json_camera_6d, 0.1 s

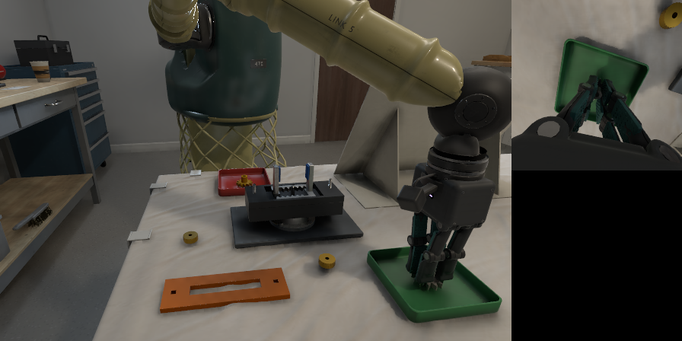R 254 137 447, 1 93 38, -15 -37 92, 10. Base. Camera 334, -1 -93 -37
{"arm": {"position": [0.254, 0.137, 0.447], "rotation": [-0.989, 0.067, -0.131, -0.147, -0.370, 0.917], "gripper": 0.010}, "base": [0.000, 0.000, 0.000]}

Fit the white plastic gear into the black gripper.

{"arm": {"position": [0.252, 0.122, 0.441], "rotation": [-0.989, 0.067, -0.132, -0.147, -0.369, 0.918], "gripper": 0.000}, "base": [0.000, 0.000, 0.000]}
